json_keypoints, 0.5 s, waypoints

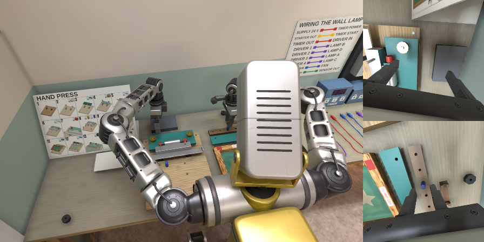R 521 -114 69, 0 0 -100, 100 0 0, 34. L 544 229 107, 0 0 -100, 98 -17 0, 110. Base. Camera -216 229 814, 72 -10 -68, -17 -99 -3
{"right": {"points": [520.4, -113.6, 189.5, 493.9, -113.5, 69.4, 547.5, -113.6, 69.6]}, "left": {"points": [544.3, 229.4, 227.2, 607.9, 217.9, 107.0, 479.9, 240.4, 107.4]}, "base": [0.0, 0.0, 0.000]}

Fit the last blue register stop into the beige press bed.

{"right": {"points": [521.0, -114.2, 189.4, 494.1, -113.6, 69.4, 547.7, -113.6, 69.4]}, "left": {"points": [577.0, 231.4, 211.7, 641.8, 230.6, 91.6, 511.8, 231.5, 91.8]}, "base": [-0.3, 0.0, 0.000]}
